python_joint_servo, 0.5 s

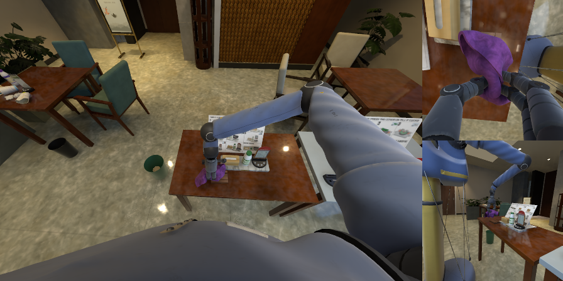R joints 78 16 -114 115 -70 -22 3, 499 33 906, 0 0 -100, -100 -8 0, 15, tips 0 -17 177, 15 22 177, -15 21 176. Torso joints 934. Base. Camera 132 4 1741, 59 5 -80, 8 -100 0
arm.servo_j([1.359, 0.273, -1.987, 2.010, -1.226, -0.382, 0.060])
arm.gripper.move(0.015)
arm.move_thumb(0.000, -0.017, 0.177)
arm.move_index(0.015, 0.022, 0.177)
arm.move_middle(-0.015, 0.021, 0.176)
torso.move(0.934)
base.move(0.000, 0.000, 0.000)

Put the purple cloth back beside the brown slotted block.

arm.servo_j([1.276, 0.295, -2.026, 1.916, -1.144, -0.450, -0.059])
arm.gripper.move(0.000)
arm.move_thumb(0.000, 0.000, 0.170)
arm.move_index(0.015, 0.008, 0.172)
arm.move_middle(-0.015, 0.007, 0.171)
